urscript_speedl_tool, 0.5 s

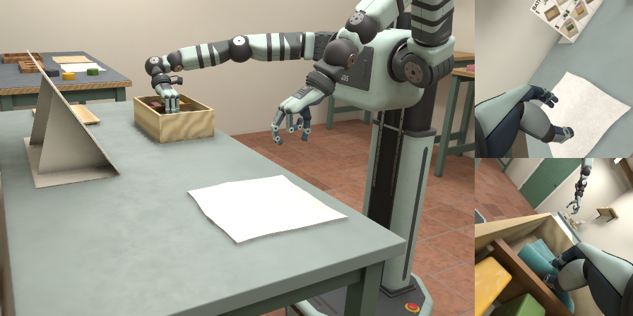R -198 377 1427, 12 97 -22, 46 -25 -85, 4, tips 12 26 105, 18 43 106, 3 43 106, -11 39 103. L 125 289 942, 0 100 0, 93 0 37, 50, tips 12 -8 105, 20 -71 105, 5 -71 105, -8 -34 56. Base. Camera 423, 1 34 94, 100 -2 0

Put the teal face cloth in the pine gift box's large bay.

speedl(in_tool([0.002, -0.002, -0.002, -0.06, -0.01, 0.00]), a=5) # right
rq_move(255) # right
set_thumb([0.000, 0.000, 0.000]) # right
set_index([0.000, 0.000, 0.000]) # right
set_middle([0.000, 0.000, 0.000]) # right
set_ring([0.000, 0.000, 0.000]) # right
speedl(in_tool([0.000, 0.000, 0.000, 0.00, 0.00, 0.00]), a=5) # left
rq_move(96) # left
set_thumb([0.000, 0.000, 0.000]) # left
set_index([0.000, 0.000, 0.000]) # left
set_middle([0.000, 0.000, 0.000]) # left
set_ring([0.000, 0.000, 0.000]) # left
set_base([0.000, 0.000, 0.000])
